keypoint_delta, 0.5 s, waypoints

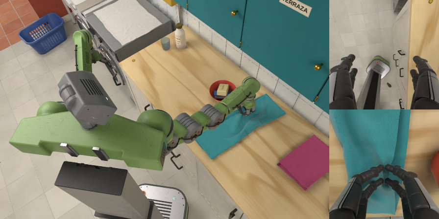R 301 1346 842, 0 100 0, -52 0 85, 1, tips 18 -7 147, 18 10 148, -18 8 147, -18 -9 148. L -550 1101 1057, 0 100 0, 90 0 44, 126, tips 18 74 147, 18 -74 147, -18 -74 147, -18 74 147. Camera 1395, -11 83 55, 99 14 0

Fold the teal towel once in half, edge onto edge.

R500496501497499504501499497t500509497i500486494m500488495r500514494 L500500500499500500500500500
